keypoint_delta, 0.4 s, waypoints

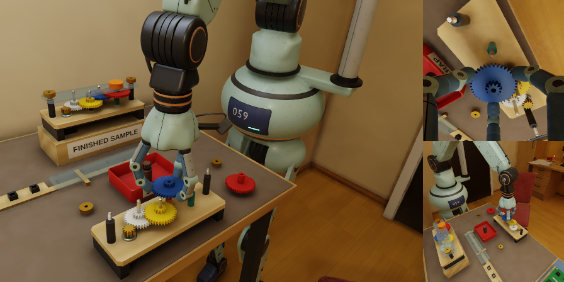R -42 356 485, 0 100 0, -33 0 -94, 54, tips 0 -35 146, 31 17 146, -30 17 146. Base. Camera 452, 5 48 88, 100 -10 0

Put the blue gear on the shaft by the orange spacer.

R500515500496500487505500514t500513496i484491494m515490495
